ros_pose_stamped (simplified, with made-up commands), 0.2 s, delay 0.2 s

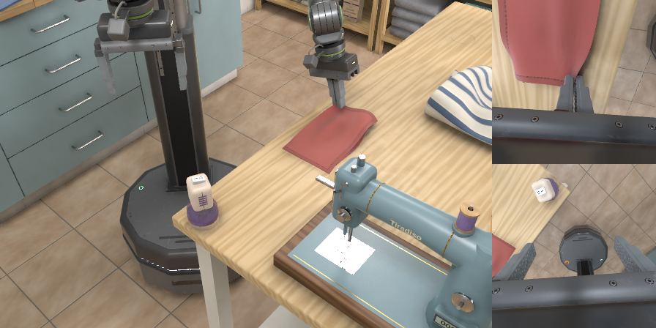R 598 51 278, 0 0 -100, 0 -100 0, 110. L 331 448 23, 18 19 -96, -68 -69 -26, 2. Camera 1345 202 752, -74 1 -67, 5 100 -4
right_pose: {position: {x: 0.5985, y: 0.0514, z: 0.2779}, orientation: {x: 1.000, y: 0.000, z: -0.001, w: 0.001}}
right_gripper: {position: 0.1100}
left_pose: {position: {x: 0.3311, y: 0.4483, z: 0.0229}, orientation: {x: -0.917, y: 0.375, z: -0.051, w: 0.122}}
left_gripper: {position: 0.0022}

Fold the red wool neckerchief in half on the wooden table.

right_pose: {position: {x: 0.5971, y: 0.0502, z: 0.2786}, orientation: {x: 1.000, y: 0.000, z: -0.001, w: 0.001}}
left_pose: {position: {x: 0.3185, y: 0.4360, z: 0.0229}, orientation: {x: -0.898, y: 0.368, z: -0.091, w: 0.225}}
left_gripper: {position: 0.0262}
